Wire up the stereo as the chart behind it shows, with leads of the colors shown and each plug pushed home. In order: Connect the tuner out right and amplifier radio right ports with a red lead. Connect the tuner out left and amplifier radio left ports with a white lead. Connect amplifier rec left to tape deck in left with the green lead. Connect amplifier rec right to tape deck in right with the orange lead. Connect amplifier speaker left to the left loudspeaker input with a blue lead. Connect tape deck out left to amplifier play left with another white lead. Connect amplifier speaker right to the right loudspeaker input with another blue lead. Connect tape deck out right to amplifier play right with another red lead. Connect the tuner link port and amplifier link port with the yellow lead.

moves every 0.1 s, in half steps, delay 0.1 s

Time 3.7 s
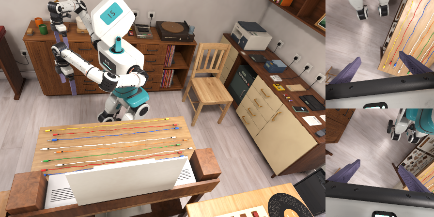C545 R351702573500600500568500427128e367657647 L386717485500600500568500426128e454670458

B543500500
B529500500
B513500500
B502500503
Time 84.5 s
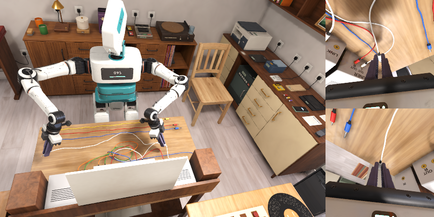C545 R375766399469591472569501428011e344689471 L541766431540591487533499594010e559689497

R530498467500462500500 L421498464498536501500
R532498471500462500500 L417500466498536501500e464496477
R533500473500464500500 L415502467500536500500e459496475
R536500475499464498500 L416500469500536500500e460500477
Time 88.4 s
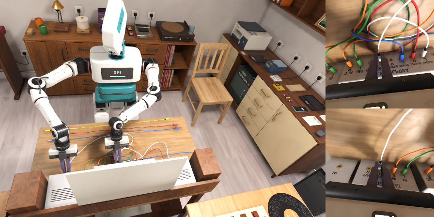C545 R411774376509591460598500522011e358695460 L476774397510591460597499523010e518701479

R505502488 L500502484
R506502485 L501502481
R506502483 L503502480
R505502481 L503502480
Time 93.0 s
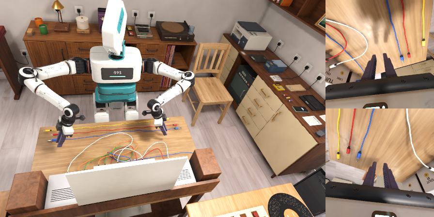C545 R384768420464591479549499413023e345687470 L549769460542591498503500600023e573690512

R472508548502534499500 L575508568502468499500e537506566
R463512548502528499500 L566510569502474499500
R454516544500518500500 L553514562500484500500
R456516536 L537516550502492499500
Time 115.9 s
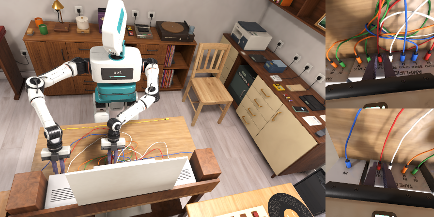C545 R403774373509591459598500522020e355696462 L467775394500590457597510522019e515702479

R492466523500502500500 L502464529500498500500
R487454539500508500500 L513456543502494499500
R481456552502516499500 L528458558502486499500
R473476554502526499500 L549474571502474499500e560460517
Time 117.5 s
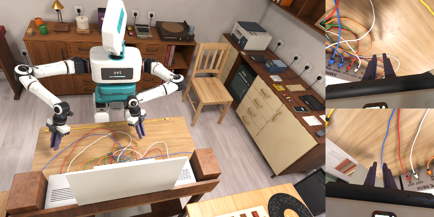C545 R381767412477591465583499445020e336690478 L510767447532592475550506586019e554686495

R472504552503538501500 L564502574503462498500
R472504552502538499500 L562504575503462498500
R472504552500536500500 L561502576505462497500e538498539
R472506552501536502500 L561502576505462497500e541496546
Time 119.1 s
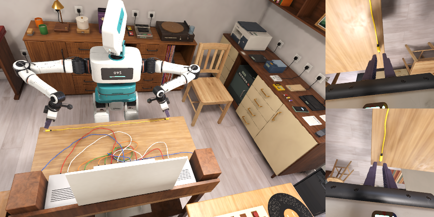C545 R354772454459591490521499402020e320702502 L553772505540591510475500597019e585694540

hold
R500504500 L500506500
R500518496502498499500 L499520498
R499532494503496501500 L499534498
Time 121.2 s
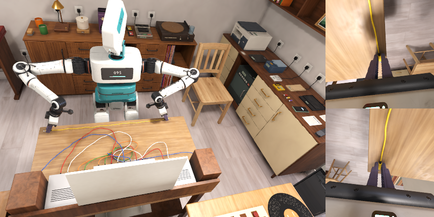C545 R353784452459591490525500403010e321702500 L553784504541590511476500597010e585698535

R503484505 L497492499
R508464507 L495478498
R519442501500498500500 L492460498e497480499
R528432493499494498500 L492448493500502500500e498472501
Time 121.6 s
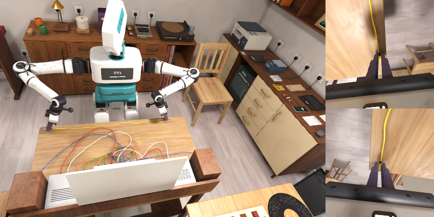C545 R355779453459591490525501403010e321702500 L552781504541590511476500597010e584697535

R546440468498486497500 L493442479500510500500
R562454443497480495500 L497444465500516500500
R571474426497476495500 L504462454502522499500
R575490421496474493500 L509482447502526499500
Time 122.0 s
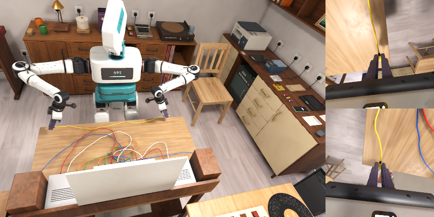C545 R366767445463592484536498407010e324697494 L551769498542591507484500599010e584691534

R577496420495472491500 L513496445500530500500
R579494419493470492500e544476448 L513500445498530501500
R584496426493470492500e546476451 L513500445498530501500
R590498432494470490500 L511500446500530500500e496494493
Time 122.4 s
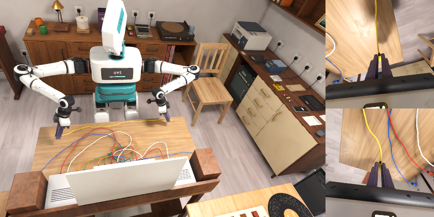C545 R383765427472593475554493416010e334692480 L554768486542591498506499600010e583690533

R596500442494470490500 L511500446500530500500e497492495
R602498452492468490500 L512498448497530499500
R604498465493468492500 L511500450498528501500
R608500476495470491500 L511500450500528500500
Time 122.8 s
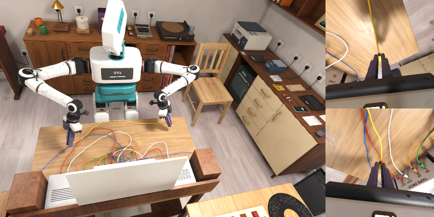C545 R404765416485593466571487431010e345689470 L556768475541591488528499596010e582689532

R611502486494470490500 L511500450500530500500
R614502496494470490500 L511500450498530501500
R615502505495470491500 L509500451498530501500
R614504507495472491500 L508500449500530500500
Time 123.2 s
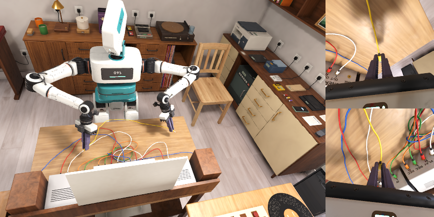C545 R429765413499592461584480449010e357689462 L558768464537591480549499587010e583690531

R611506507495472491500e560500476 L508502449500528500500e497496495
R610506508495472491500 L509502451497528499500e498496497
R611502509495472491500 L509500451497530499500
R612502513495472491500 L509498451498530501500
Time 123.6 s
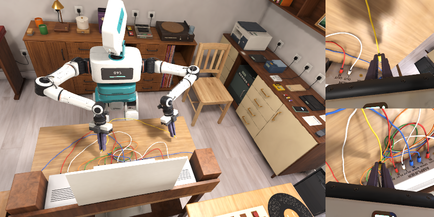C545 R453766415512591459591474468010e371689456 L560768453532591472567499575010e582690530

R612502513495472491500 L509498451500530500500
R612502513495470491500 L509500451500528500500
R612502511495470491500 L508500449500528500500
R611502509493472492500 L510496449498530501500
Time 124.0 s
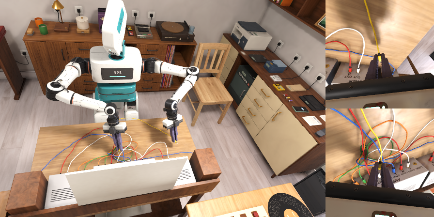C545 R478767418526588461594468490010e385692453 L562768442525591466581499558010e582691529

R610502512495474491500 L508498449498530501500
R610500512495474491500 L508500449500528500500e492500482
R602502510496474493500 L508498449499528498500e489498476
R590504505496478493500 L509498451499526498500e490500478
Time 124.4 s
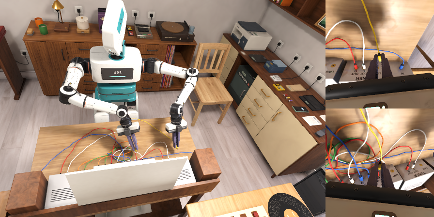C545 R502767420538585464592463510010e401696453 L564768430516591462592500539010e580691526

R570508493497486495500 L510508456500522500500e490506478
R550512479498492497500 L507518459498518501500e489508476
R535520469498494497500 L508524466497512499500e491512480
R528522464 L508526473
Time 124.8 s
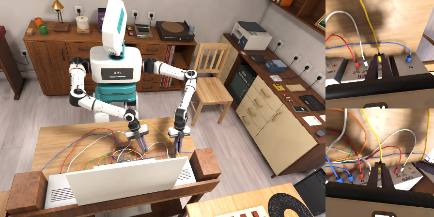C545 R516769418544584467590460519010e413701454 L566770421510591459597500524010e578692520

R520522466 L505524481500502500500
R514516472 L502520487
R506508483 L501510493
R502502495
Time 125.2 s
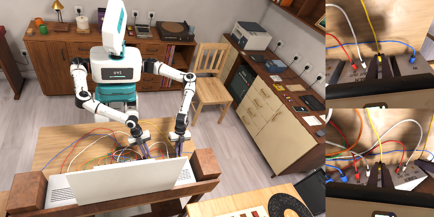C545 R521774411545583467589460520010e419705456 L567775417509591459598500522010e576695516

L500500500
hold
hold
R499500498
R500500496 L500498496
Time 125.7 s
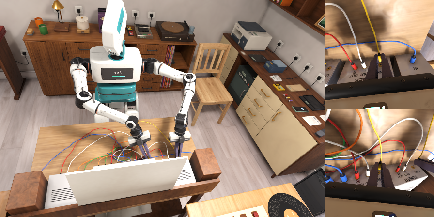C545 R521774411545583467589460520010e419706456 L567775417510591459597500522010e576695516

R498500492 L500496491
R501500490 L500496491
R503502489 L501498493
R504502491 L502500492
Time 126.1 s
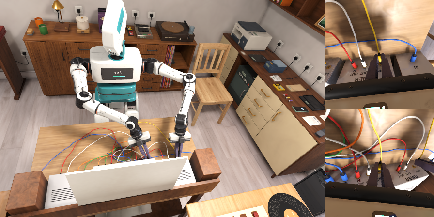C545 R520774410545583467589460520010e419706457 L567775416510591459597500522010e575695515

R503500489 L503500489
R503500489 L501500490
R501500490 L504500486
R502502487 L504502486
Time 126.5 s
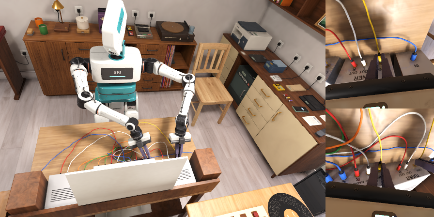C545 R521774408545583467589460520010e421707457 L567774414509591459597500522010e574695513

R503502485 L504502486
R503502485 L504502486
R505502484 L504502482
R504502482 L504504479
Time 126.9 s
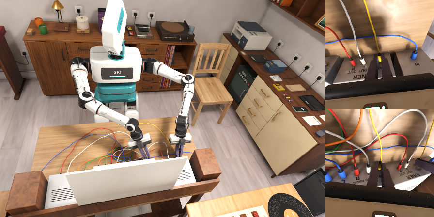C545 R521774406545583468589460520010e423708458 L568774413509591460597500522010e573696512

R504502479 L504502479
R504500479 L503502485
hold
hold
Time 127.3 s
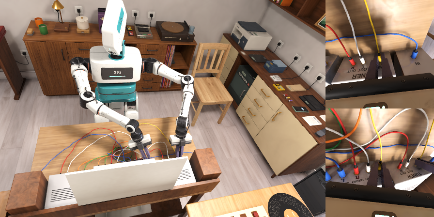C545 R522774405545584468589460520010e424708459 L568774412509591461597500522010e572696510

R502500495 L502504495
R498502501 L499504503
R497502504 L497504504
hold
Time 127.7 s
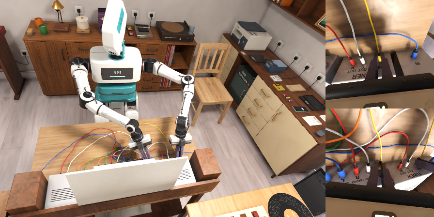C545 R522774405545583467589460520010e423708458 L568774412510591459597500522010e573696511

hold
R498500501501500502515 L499502503500500500514
R499500503501500502509 L499502503500500500509
hold
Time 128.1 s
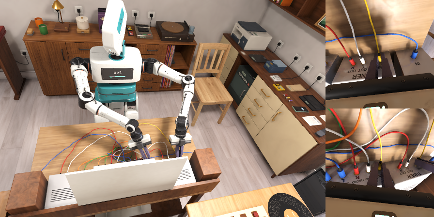C545 R522774405545583467589459521010e422708458 L568774412510590458597500523010e574696512

hold
R498500501
hold
R498498501 L498498501
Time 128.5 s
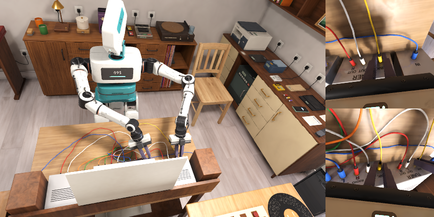C545 R522774406545583467589460521019e423708458 L568775412510590459597500523019e574696512

R494488506 L498486508
R486476512 L498470517
R475462525 L496454530
R467452535500500500540 L495446544501500502540e520470539
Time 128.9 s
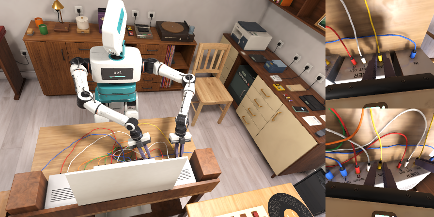C545 R520771407545583467589460521019e420706457 L567772414510590459597500523019e575695514

R460442547500500500540 L501444564503500501540
R457442558501500502540 L508446580502500499540
R456448566501500502540 L515456588500500500540
R460456568503500501540 L517466589501500502540
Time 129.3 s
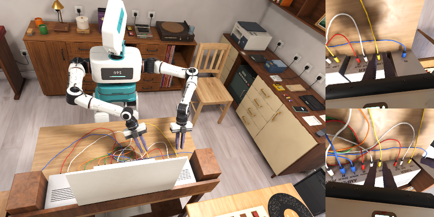C545 R512760417545583466589460521021e408696454 L568760427510591459597499523019e581690527

R464464559503500501538e462464501 L517472580503500501540
R472468548e470466503 L515476567502500499522
R479476537 L510484551
R485484527 L508490535
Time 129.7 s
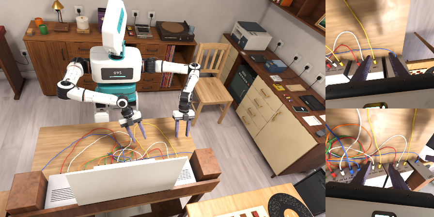C545 R504751429545583467589460520059e398688454 L571753444510590458597500523059e586692544

R492494514 L503496517
L500498504
hold
hold
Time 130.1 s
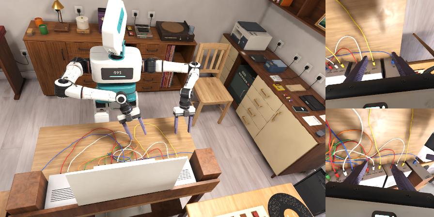C545 R502749433545583467589460520081e396686454 L572751449510591459597499523080e587693549

hold
hold
hold
hold
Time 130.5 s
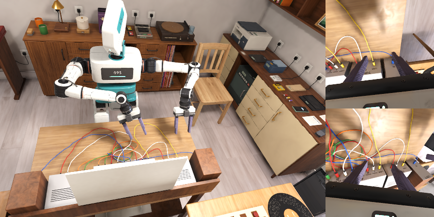C545 R502749433545583467589460520081e397686454 L572751449510591459597499523080e587693548

hold
hold
hold
hold
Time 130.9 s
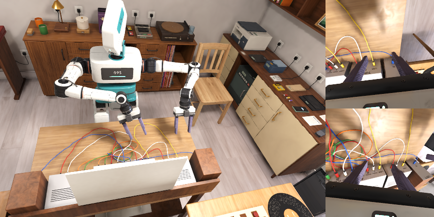C545 R502749433545583467589460520081e397686454 L572751449510591459597499523080e587693548

done
